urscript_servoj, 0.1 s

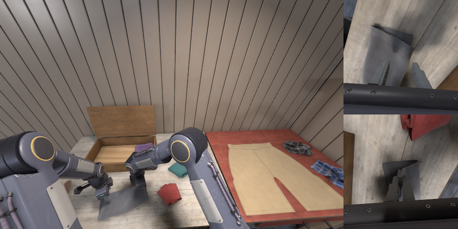R joints -41 62 5 88 -26 48 -45, 387 139 100, 0 0 -100, -94 -33 0, 7. L joints 3 31 -22 119 -18 25 -74, 370 324 75, 0 0 -100, 93 38 0, 46. Torso joints 563. Base. Camera 62 -5 796, 83 -6 -56, -8 -100 0
servoj([-0.7196, 1.0751, 0.0903, 1.5322, -0.4497, 0.8347, -0.7840]) # right
rq_move(239) # right
servoj([0.0606, 0.5456, -0.3773, 2.0739, -0.3082, 0.4423, -1.2883]) # left
rq_move(148) # left
set_torso([0.563])
set_base([0.000, 0.000, 0.0000])

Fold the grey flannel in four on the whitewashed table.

servoj([0.0628, 0.5607, -0.3798, 2.0438, -0.3000, 0.4549, -1.2752]) # left
rq_move(158) # left
set_base([0.000, 0.000, -0.0003])
